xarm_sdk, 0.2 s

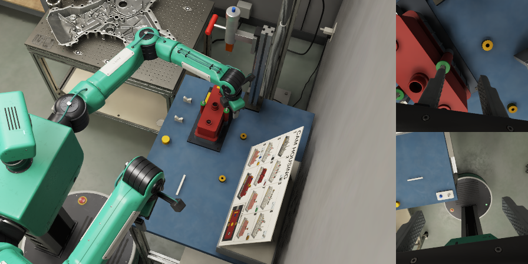R 501 -18 523, 0 0 -100, 0 -100 0, 110. L 566 563 162, 5 6 -100, 75 -66 0, 47. Base. Camera 747 -351 1672, -16 45 -88, 94 34 1
right.set_servo_cartesian([501.1, -17.7, 523.4, 179.9, 0.1, 0.0])
right.set_gripper_position(850)
left.set_servo_cartesian([565.7, 562.8, 162.1, -179.8, -4.1, 48.5])
left.set_gripper_position(360)
base.move(0.0, 0.0, 0.0)

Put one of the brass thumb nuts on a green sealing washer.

right.set_servo_cartesian([500.8, -17.9, 523.6, 179.9, 0.2, 0.0])
left.set_servo_cartesian([609.4, 554.8, 136.8, -179.9, -1.4, 66.1])
base.move(-0.1, -0.1, 0.0)
